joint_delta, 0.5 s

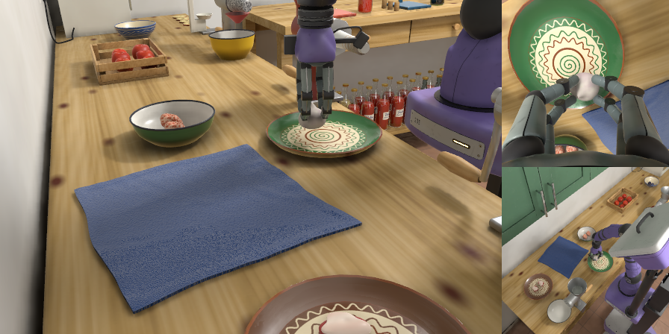R joints 8 14 2 130 -1 36 -75, 409 -36 916, 0 0 -100, 34 94 0, 17, tips 19 -16 145, 18 17 146, -18 20 146, -18 -23 147. Torso joints 513. Camera 784 679 1211, -29 -84 -46, -94 35 -4

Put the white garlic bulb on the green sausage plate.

R511539497534497427487485t500502500i500494498m500493498r500510497
